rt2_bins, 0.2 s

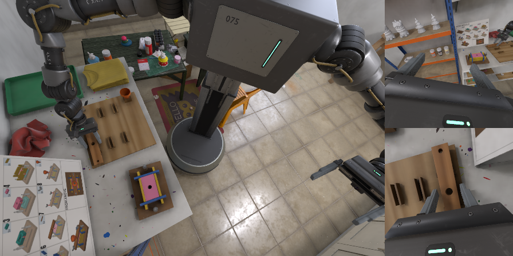R 459 -494 34, 32 31 -90, 70 -72 0, 52. L 464 328 452, 65 -71 -28, -75 -53 -39, 110. Camera 625 -62 862, -45 -1 -89, -30 94 14

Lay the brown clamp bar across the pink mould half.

0 128 128 128 128 128 128 134 128 128 128 128 128 128 0
